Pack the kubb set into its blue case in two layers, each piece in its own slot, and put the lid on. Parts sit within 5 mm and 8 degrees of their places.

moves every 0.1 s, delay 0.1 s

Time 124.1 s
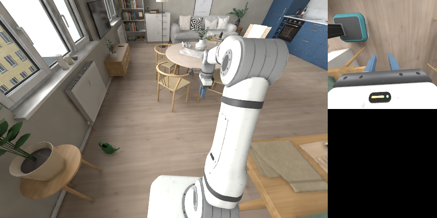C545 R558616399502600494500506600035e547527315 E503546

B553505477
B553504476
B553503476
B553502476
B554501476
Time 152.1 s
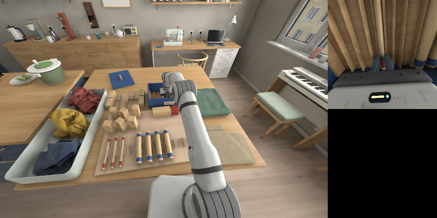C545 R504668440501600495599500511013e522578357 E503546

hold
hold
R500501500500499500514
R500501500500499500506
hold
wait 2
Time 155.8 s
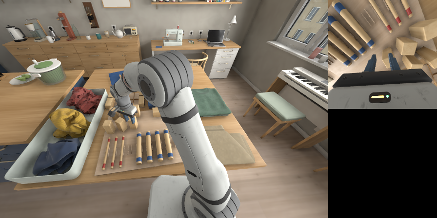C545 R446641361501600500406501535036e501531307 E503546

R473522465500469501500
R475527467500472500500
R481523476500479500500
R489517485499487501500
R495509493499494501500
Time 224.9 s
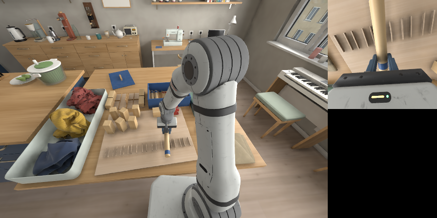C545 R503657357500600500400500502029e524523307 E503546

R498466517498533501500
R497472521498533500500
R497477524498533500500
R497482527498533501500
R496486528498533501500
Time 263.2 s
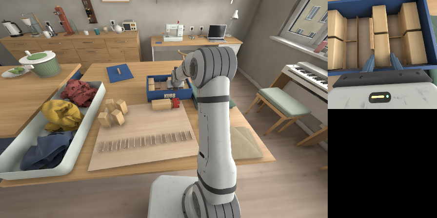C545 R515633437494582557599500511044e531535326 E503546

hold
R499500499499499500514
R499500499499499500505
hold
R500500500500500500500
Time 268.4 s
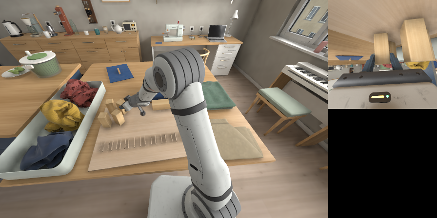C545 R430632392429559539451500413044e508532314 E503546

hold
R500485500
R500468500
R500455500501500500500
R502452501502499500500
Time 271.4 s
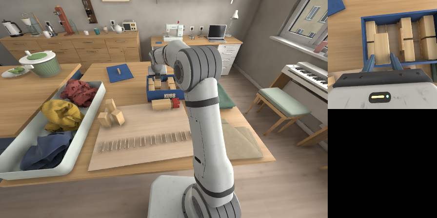C545 R486610434494588548599500511044e520533321 E503546

R500500500
R500499500500500500500
hold
hold
R500509501
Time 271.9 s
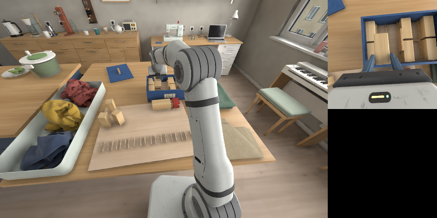C545 R486610434494588548599500512044e520533322 E503546

R501520502501501502500
R503528501500501505500
R504528499500500508500
R503526498500500507500
R501522498500500506500
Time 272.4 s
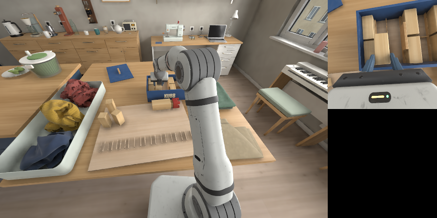C545 R487622434487587548599508511044e521535324 E503546

R499515498
R501507499
R503503499499500500500
R504503500498500499500
R501504500499501493500
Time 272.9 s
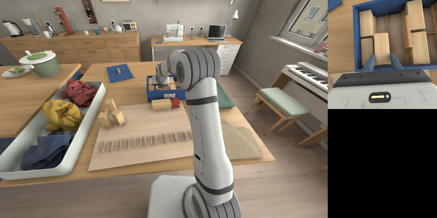C545 R488627434484586548599512511044e522536326 E503546

R496504499500501488500
R496505499500501490500
R498505500
hold
R499504500
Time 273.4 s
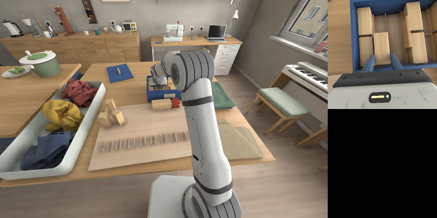C545 R486629434494587550599500510044e518537326 E503546

hold
hold
hold
R500489501
R499476501
R499466502
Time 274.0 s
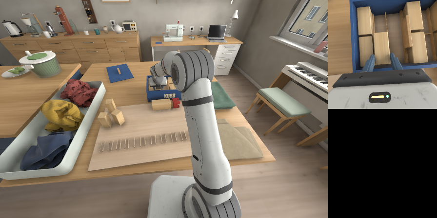C545 R487628434495587549599500510044e519537326 E503546

R499465501
R500471501
R500478501
R500486500
R500493500
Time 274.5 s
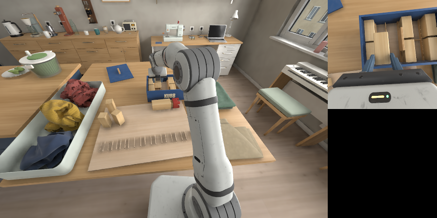C545 R486612434495587548599500511044e520534322 E503546

hold
hold
hold
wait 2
R500509499496500500500
R501519498493500501500
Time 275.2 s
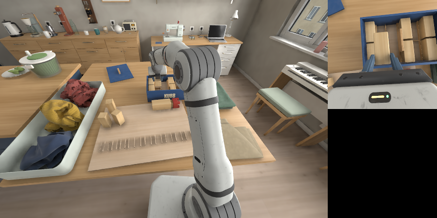C545 R486611434495587548599500511044e520533322 E503546

R503527499495500505500
R503528498498500508500
R503525497499500508500
R501521498500500506500
R500514498
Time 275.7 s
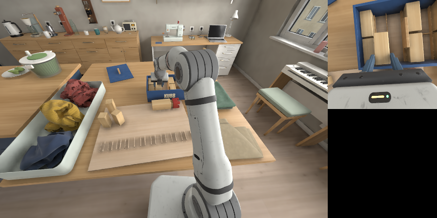C545 R487624434487590542599510510044e521537327 E503546

R501507499
R502502500
R504501500500500499500
R501501499500500493500
R497502499501500488500
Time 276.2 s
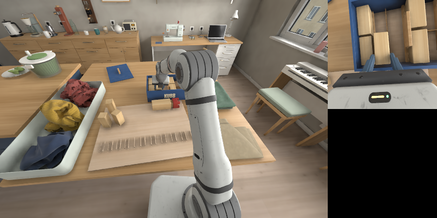C545 R488628433485590542599512511044e522537328 E503546

R496504500501500491500
R497504500
R499502500500500500500
hold
hold
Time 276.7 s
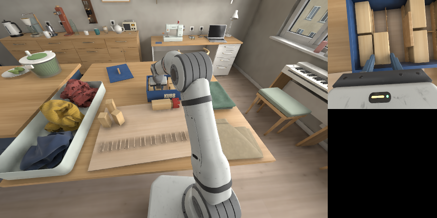C545 R487630433495590543599501511044e518539328 E503546

R499501500500500500514
R499501500500500500505
hold
R499501500
R498493496499502501500
R497479490497505504500
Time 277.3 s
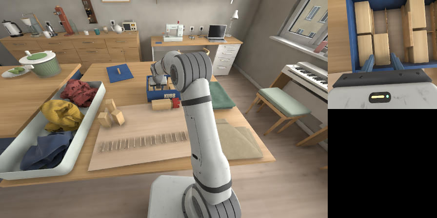C545 R487630433495590542599501511049e518539329 E503546

R489469484493511509518
R477471479489517515500
R467480479486521518500
R464488481484522518500
R463494482482521518500
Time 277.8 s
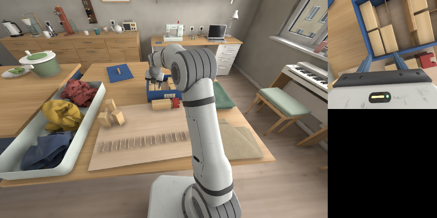C545 R478617424485594530597520486067e518535324 E503546

R463497483481521518500
R463498484481521518500
R463499485480520518500
R463500485478519518500
R463500485478518518500
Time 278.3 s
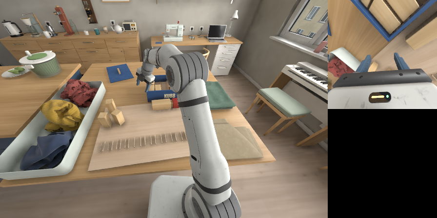C545 R458615415462592507574534442067e515539328 E503546

R462501484477517517500
R460501484476516517500
R458503484475515517500
R456505483475513516500
R459506485479511514500
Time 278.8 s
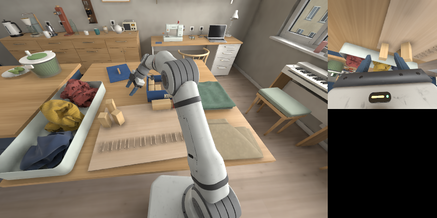C545 R437615406436575485542519411067e511546333 E503546

R469508489484507510500
R481506492490504506500
R490503496495502503500
hold
R500501500
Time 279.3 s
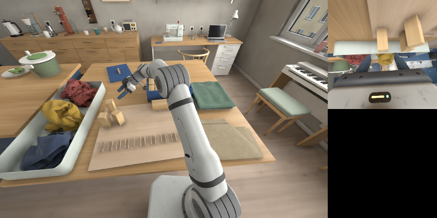C545 R423618401423559476530500405067e507551336 E503546

hold
hold
hold
hold
R493512497
R485524494
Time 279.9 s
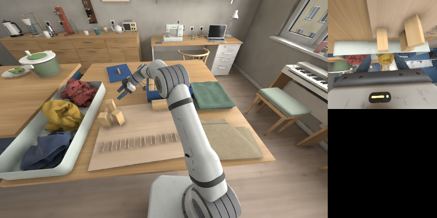C545 R423619401423559476530500404067e506551336 E503546

R480529492
R479525493500501501500
R481519494
R485514495500500500460
R491507497500500500460
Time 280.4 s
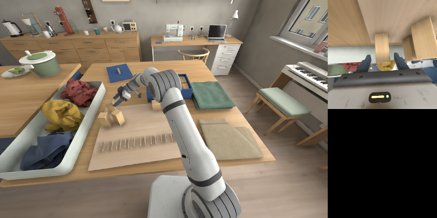C545 R413632397422558476529500404067e500557338 E503546

R496502499500500500460
hold
R500500500500500500460
R500500499500500500460
R500500499500500500490
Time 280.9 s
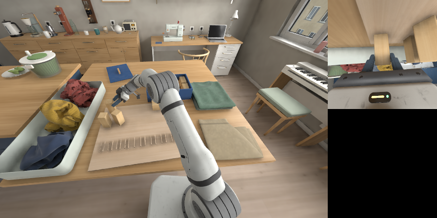C545 R411633396422559476529500404045e499558338 E503546

R500500500500500500490
R500500500500500500490
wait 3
R501482500503499499500
R503463501507498498500
R511447504512497496500
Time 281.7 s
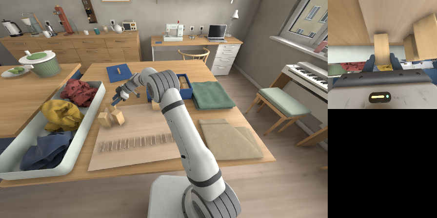C545 R411628396423560477530502405044e499557337 E503546

R520445508517495495500
R534450513520492493500
R546459516522491491500
R555473519523490490500
R561485521524489489500
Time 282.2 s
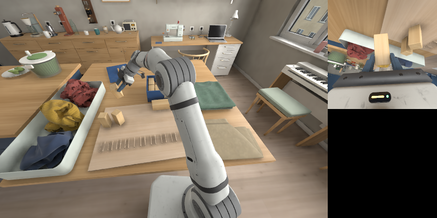C545 R428603403433574492543530415044e508542328 E503546

R564494522524487487500
R566499523524486485500
R566502522524485483500
R566502522523484482500
R566501522521484481500
